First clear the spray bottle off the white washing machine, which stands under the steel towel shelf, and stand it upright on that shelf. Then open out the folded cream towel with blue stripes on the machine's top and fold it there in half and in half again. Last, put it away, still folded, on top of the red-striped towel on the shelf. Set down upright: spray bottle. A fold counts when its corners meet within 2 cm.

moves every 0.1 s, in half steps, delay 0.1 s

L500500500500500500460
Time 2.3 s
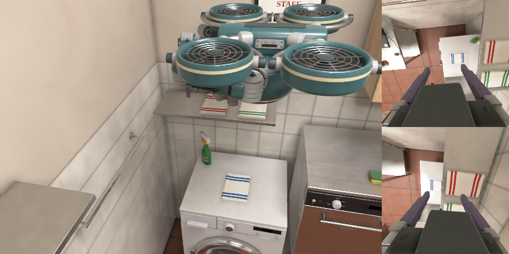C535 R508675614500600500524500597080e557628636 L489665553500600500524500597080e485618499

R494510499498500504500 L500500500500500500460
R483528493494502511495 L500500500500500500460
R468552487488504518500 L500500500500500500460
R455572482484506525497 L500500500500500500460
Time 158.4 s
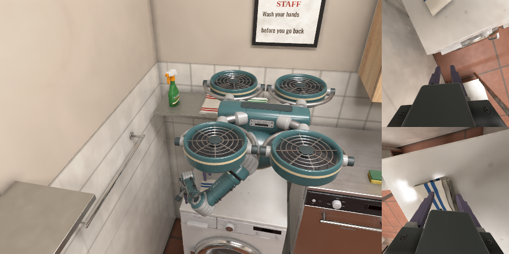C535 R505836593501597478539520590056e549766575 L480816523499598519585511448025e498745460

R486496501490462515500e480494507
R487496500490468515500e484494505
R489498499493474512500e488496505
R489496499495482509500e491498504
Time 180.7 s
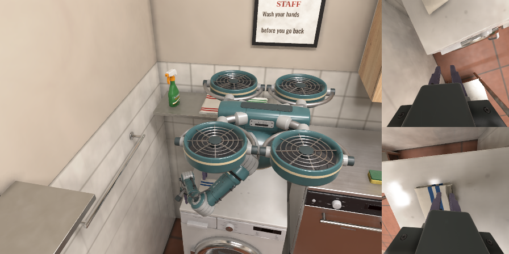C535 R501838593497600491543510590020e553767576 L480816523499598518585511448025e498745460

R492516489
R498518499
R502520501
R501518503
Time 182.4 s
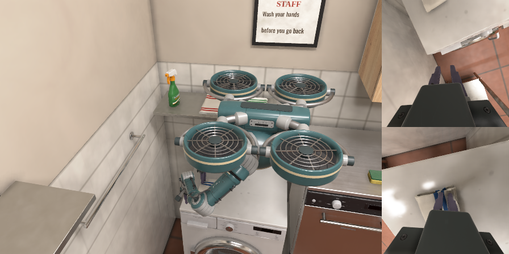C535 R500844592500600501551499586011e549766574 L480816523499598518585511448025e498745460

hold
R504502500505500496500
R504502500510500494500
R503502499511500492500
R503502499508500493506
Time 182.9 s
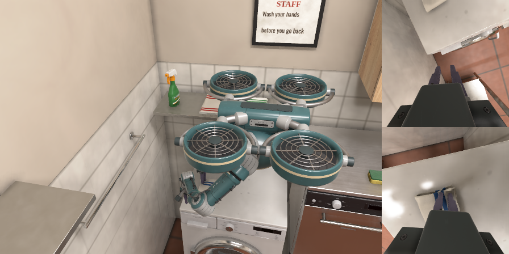C535 R500844592503600506551493586011e548766573 L480816523499598518585511448025e498745460

R504502502504500497500
R505502503500500500500
R505504503497500501500
R504504502497500501505
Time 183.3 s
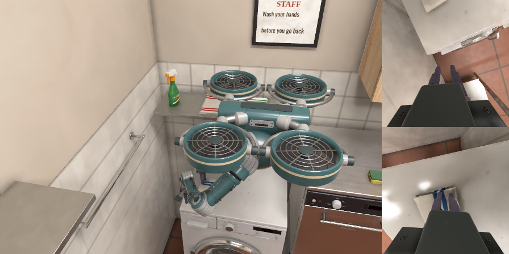C535 R500843592504600507551492585017e548766573 L480816523499598518585511448025e498745460

R505504503
R505502503
R505502503498500499500
hold
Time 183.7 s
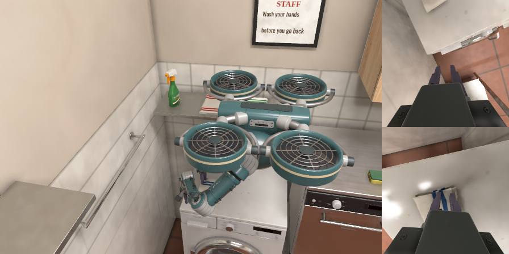C535 R500844593503600506552493585021e548766573 L480816523499598518585511448025e498745460

R504500502
R504494500
R504486500
R503482499499500502506
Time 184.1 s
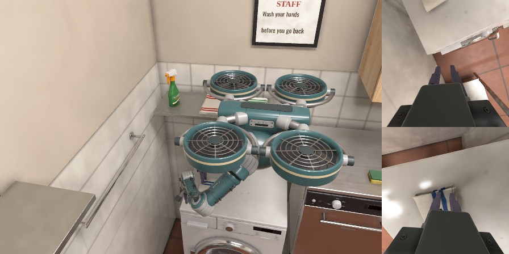C535 R501842593504600505552493585022e549766573 L480816523499598518585511448025e498745460

R504482500495500504500
R510486499490500506517
R516484500484500509500
R521482500480500512511
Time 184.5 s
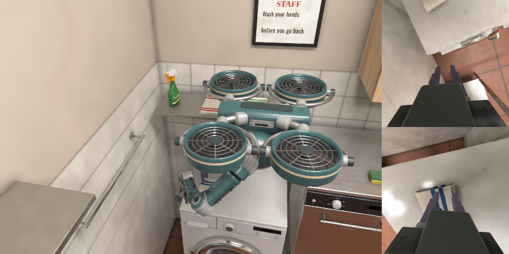C535 R502839593499600499552501586039e553767573 L480816523499598518585511448025e498745460

R520482502480500512500
R513486500484498509500
R506492501
hold
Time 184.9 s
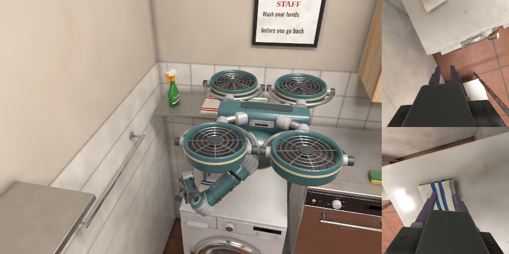C535 R505836593493599489551513585044e557768574 L480816523499598519585511448025e498745460

hold
hold
R504500497500508500500
R506500494501518498503
R512500491502528496500
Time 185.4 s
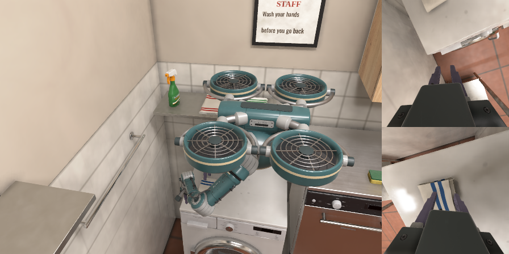C535 R506836593493599489555513582044e558768573 L480816523499598518585511448025e498745460

R514498487502534496500
R517498486502538496500e515498476
R517500486502540496500e519498485
R516500488503540495500e521500491
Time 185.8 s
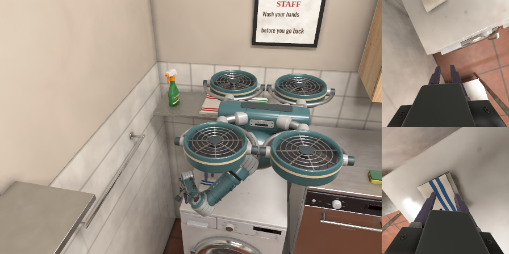C535 R509835590493599492575511566047e561768568 L480816523499598518585511448025e498745460

R517500486501540494503e518500492
R517498486500540496500e519500490
R517498486502538496500e519498490
R517498486502538496500e519498490
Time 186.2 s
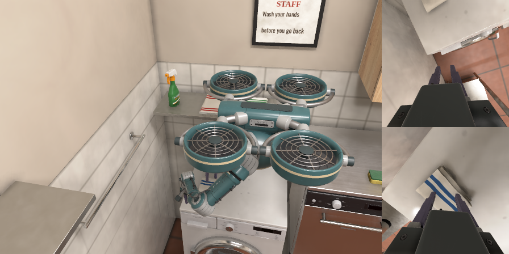C535 R512835588494600494588508546050e564768567 L480816523499598518585511448025e498745460

R514500487502536496500e516498495
R509500491499524497500e516502513
Re517504532
Re517504544
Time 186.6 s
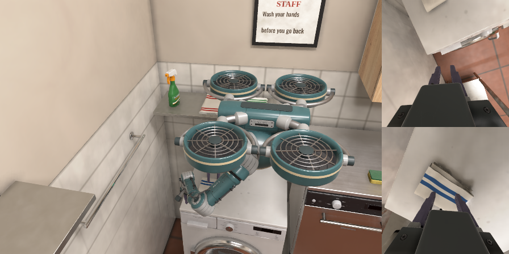C535 R515835586495600496596505527050e569768568 L480816523499598518585511448025e498745460

R500500500500500500503e516502545
R505500496501510498500e513502526
R512500491502526496504
R517498486500536496500
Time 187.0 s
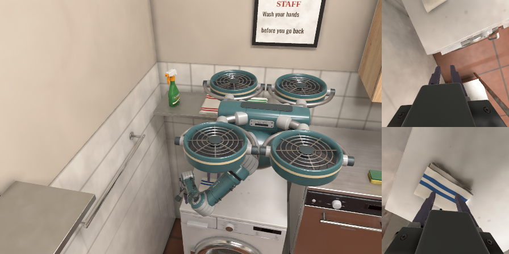C535 R515835585496600497597505522053e571768574 L480816523499598518585511448025e498745460

R518498485500540496500
R516498488502540496500
R517500486503540495500
R516500488502534496500
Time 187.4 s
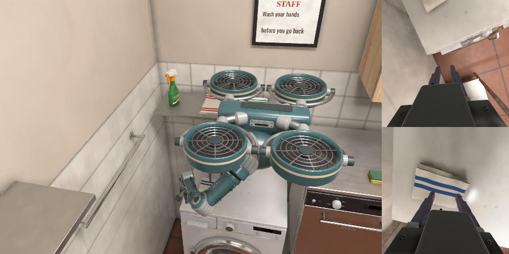C535 R519835582499600499600501492054e572767566 L480816523499598518585511448025e498745460

R512498491502526496503e507496488
R507500495501514498500e506498501
R503500499501506498500
hold
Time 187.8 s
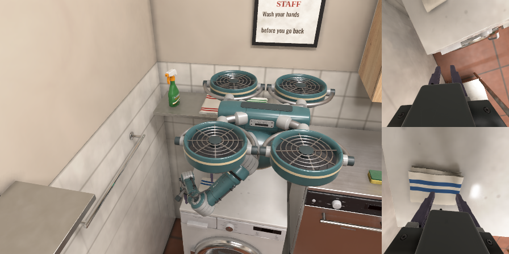C535 R521835581500600500598500479057e573767565 L480816523499598518585511448025e498745460

hold
R500500500
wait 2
R500514500
R500530500
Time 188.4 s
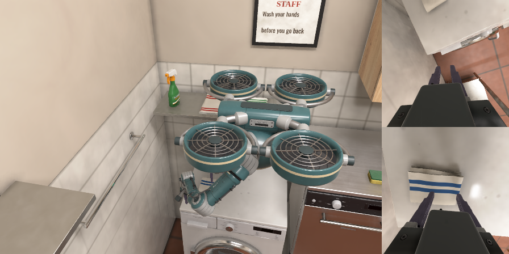C535 R521835581500600500598500479057e573767565 L480816523499598518585511448025e498745460

R500540500
R500538500
R500532500
R500524500
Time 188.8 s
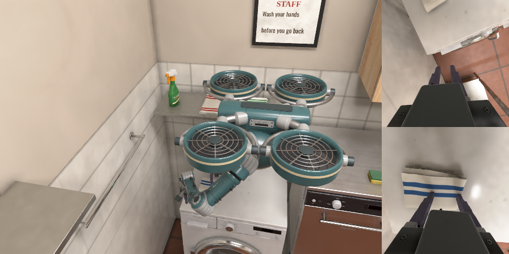C535 R521843581500600500598500479057e571767566 L480816523499598518585511448025e498745460

R500512500499500502497
hold
R502504501500500500490
R500504500501500498490
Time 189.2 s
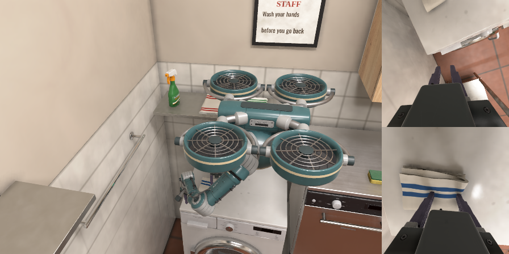C535 R520844581500600500598500479055e571767566 L480816523499598518585511448025e498745460

R500504500500500500490
R504504497500500500490
R505504498500500500490
R504504497501500498490
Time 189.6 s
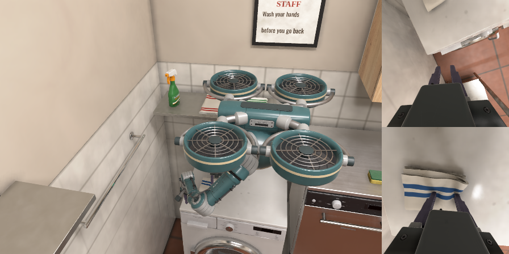C535 R520844581499600500598501479047e571767566 L480816523499598518585511448025e498745460

hold
hold
R504504497498500499500
R504504497498500499490
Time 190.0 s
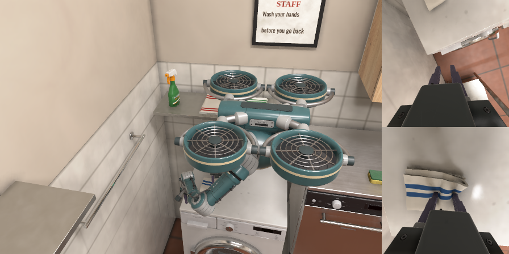C535 R520844581500600500598501479038e571767566 L480816523499598518585511448025e498745460

R503504499498500499490
R503504499500500500490
hold
R504504497499500497490
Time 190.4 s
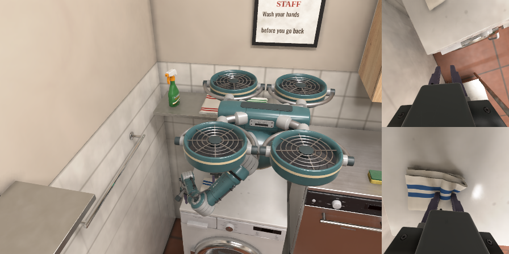C535 R520844581499600500598501479029e571767566 L480816523499598518585511448025e498745460

R504504497499500497490
R504504497499500497490
hold
hold
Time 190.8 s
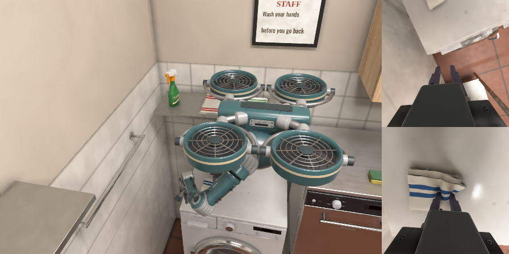C535 R520844581500600500598500479022e571767566 L480816523499598518585511448025e498745460

R504506497500498500500
hold
hold
R501500498500500500500
hold
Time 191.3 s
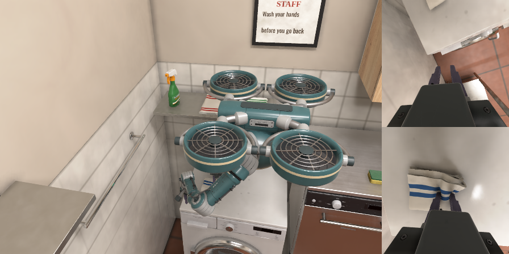C535 R520844581499600500598501480022e571767566 L480816523499598518585511448025e498745460

hold
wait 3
R504504497498500499490
R505506496499500497490
R505506496499500497490
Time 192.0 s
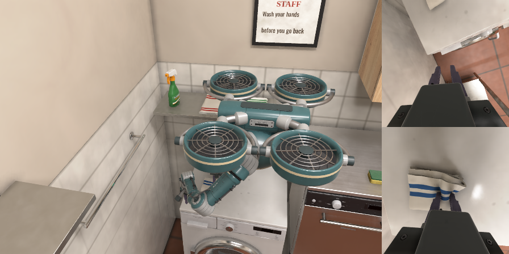C535 R520844581499600500598501479022e571767566 L480816523499598518585511448025e498745460

R505506496499500497490
R504506497498500499491
R504506497498500499491
R504504497498500499491
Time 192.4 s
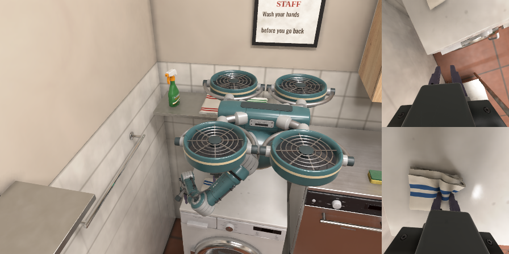C535 R520844581500600500598500479017e571767566 L480816523499598519585511448025e498745460

hold
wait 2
R502490496500496500500
R497472496500492500500
R492450498501488498500
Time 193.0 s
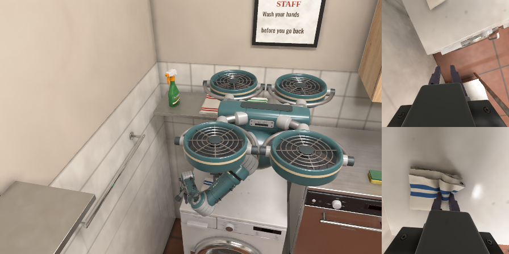C535 R520842581500600500598500481017e572767566 L480816523499598518585511448025e498745460

R487432500501484498500
R479424500500482500500
R471424498500478500500
R454434497500474500500
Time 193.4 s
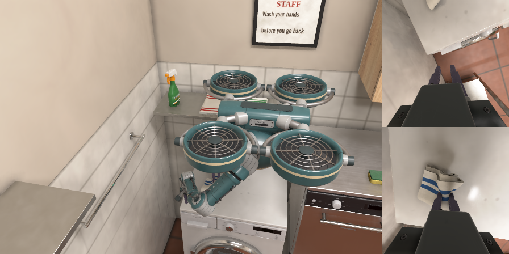C535 R518831581500600500599500490017e571767565 L480816523499598518585511448025e498745460

R435444494500470500500
R422454492498468499500
R416460491500468500500
R413466491500468500500
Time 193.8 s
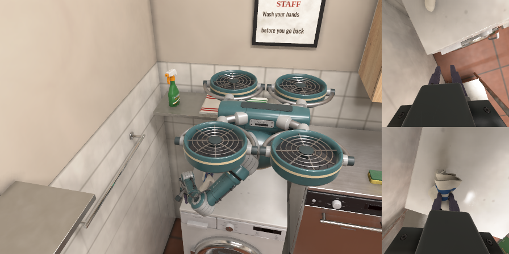C535 R506819580500600500600500509016e560768568 L480816523499598518585511448025e498745460

R416468491499470502500
R430472491499474502500
R448478495499480502500
R472488496
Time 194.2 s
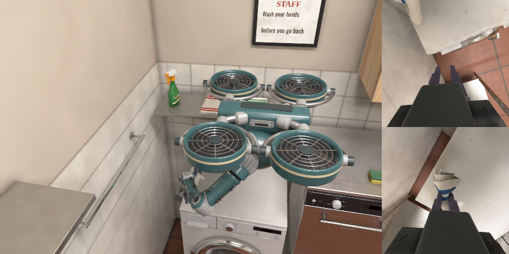C535 R490813578500600500596500529016e544764571 L480816523499598518585511448025e498745460

hold
hold
hold
R500500500502498501500
hold
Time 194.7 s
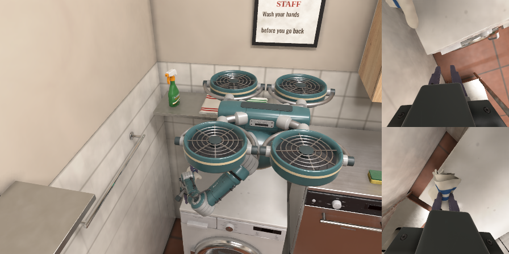C535 R487811577500600500595500533016e541763572 L480816523499598518585511448025e498745460

hold
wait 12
R500498500 L500498500
R500494500e499492506 L500492500e500492500
R500486500e499484506 L500486500e500484500
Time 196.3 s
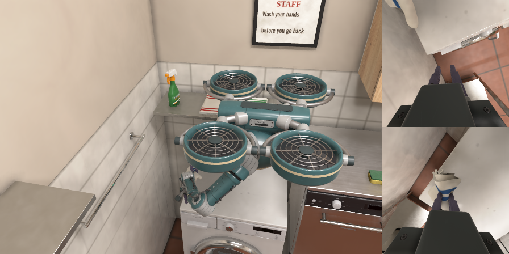C535 R487811577499600500594500533016e541763572 L480816523499598518585511448025e498745460

R499478502e500476504 L500478500e500478500
R500472500e499472502 L500474500e500472500
R500466500e499464502 L500466500e500466500
R500458500e500458500 L500458500e500458500
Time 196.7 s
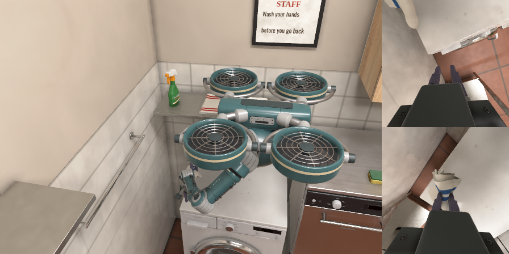C535 R487807577499600500594500533016e541759573 L480812523499598518585511448025e498741460

R500452500e498454499 L500452500e500454500
R500446500e498452499 L500446500e498450499
R500444500e497452501 L498444499e498450499
R500446500e497452501 L500446500e498452499
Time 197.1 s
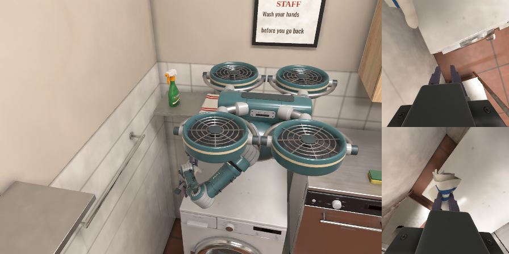C535 R487796577499600500594501533016e541748573 L480801523499598518585511448025e498729460

R500450500e497454501 L499450502e500454500
R500454500e500454500 L500454500e500454500
R500456500e500454500 L500456500e500454500
R500456500e500454500 L500456500e500454500
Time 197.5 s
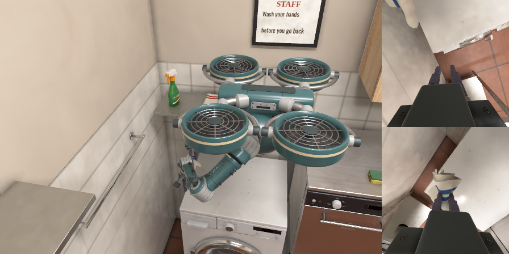C535 R487786577499600500594500533016e541738573 L480791523499598518585511448025e498720460

R500456500e500456500 L500454500e500454500
R500456500e500456500 L500456500e500456500
R500458500e500456500 L500458500e500456500
R500456500e499456502 L500456500e500456500
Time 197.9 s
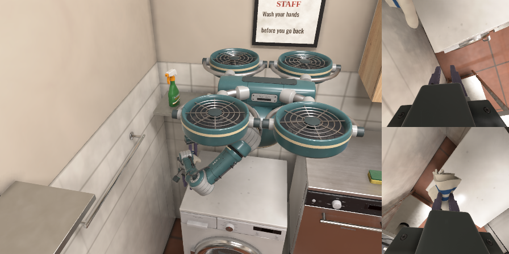C535 R487777577499600500594500533016e541729573 L480782523499598518585511448025e498711460

R500456500e499456502 L500456500e500456500
R500454500e500456500 L500456500e500456500
R500456500e500456500 L500458500e500456500
R500458500e500456500 L500458500e500458500
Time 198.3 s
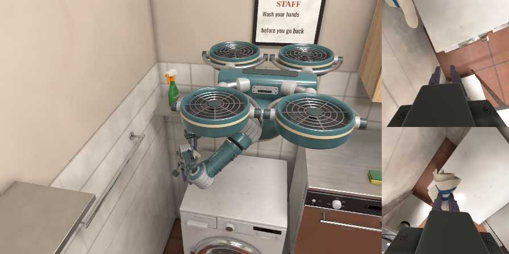C535 R487768577499600500594500533016e541721573 L480773523499598518585511448025e498702460

R500458500e500456500 L499456502e500456500
R500458500e500456500 L500458500e500456500
R500454500e500456500 L500454500e500456500
R500454500e499456502 L500454500e500456500
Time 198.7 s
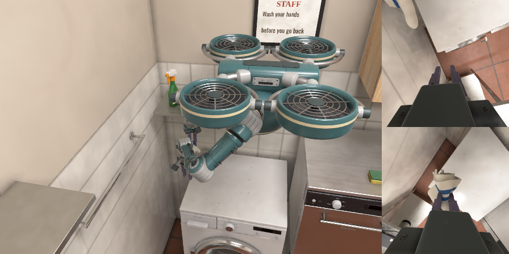C535 R487760577499600500594500533016e541712573 L480764523499598518585511448025e498693460

R500456500e499456502 L500456500e500456500
R500458500e500456500 L500458500e500456500
R500458500e500456500 L500458500e500456500
R500458500e500456500 L500458500e500456500
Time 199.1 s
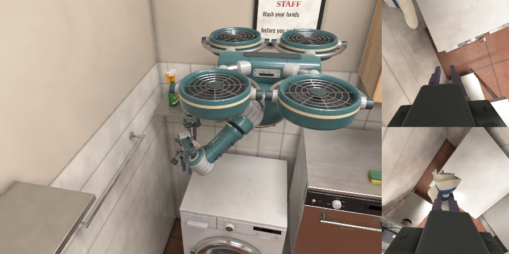C535 R487751577499600500594500533016e541703573 L480756523499598518585511448025e498685460

R500454500e500456500 L500454500e500456500
R500456500e500456500 L500456500e500456500
R500456500e500456500 L500456500e500456500
R500456500e500456500 L500456500e500456500
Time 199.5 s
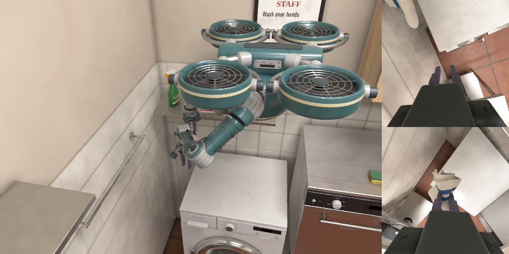C535 R487743577499600500594500533016e541696573 L480748523499598519585511448025e498678460

R500456500e500456500 L499456502e500456500
R500458500e500456500 L500458500e500458500
R500456500e499456502 L500456500e500456500
R500456500e499456502 L500456500e500456500
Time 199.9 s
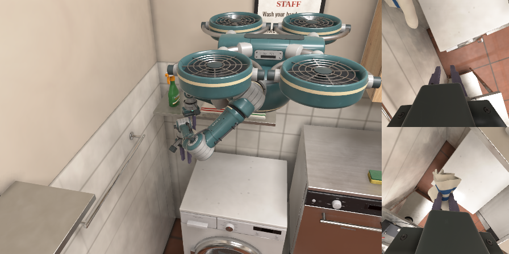C535 R487735577499600500594500533016e541688573 L480739523499598518585511448025e498669460

R500456500e500456500 L500456500e500456500
R500454500e500454500 L500454500e500456500
R500454500e500454500 L500454500e500454500
R500454500e500454500 L500456500e500454500
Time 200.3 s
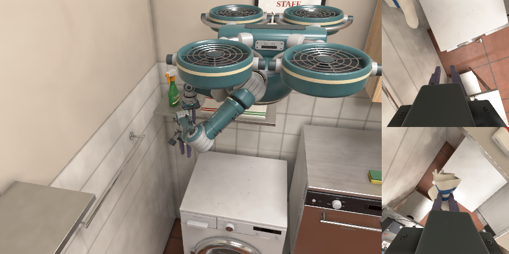C535 R487724577499600500594500533016e541676573 L480729523499598518585511448025e498658460

R500456500e500454500 L500456500e500454500
R500458500e500454500 L500458500e502456501
R500464500e502454501 L500464500e502458501
R500470500e502460501 L500470500e501464503
